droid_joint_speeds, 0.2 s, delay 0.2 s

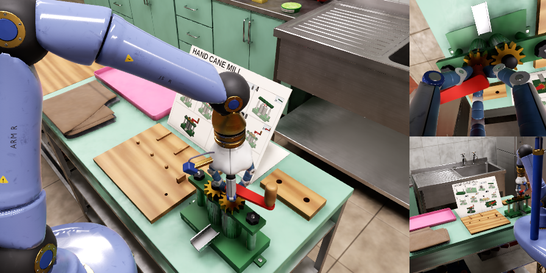R joints -33 22 -54 113 20 54 -75, 453 -88 169, 2 -2 -100, 72 70 0, 18, tips 0 -16 146, 15 9 146, -15 9 146. Torso joints 586. Base. Camera 116 -414 720, 49 59 -64, 74 -67 -5

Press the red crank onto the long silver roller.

[0.04, 0.04, 0.04, 0.03, 0.04, -0.06, -0.03, 0.98, 0.000, 0.000, 0.000, 0.000, 0.000, 0.000, 0.000, 0.000, 0.000, 0.000, 0.000, 0.000, 0.00]
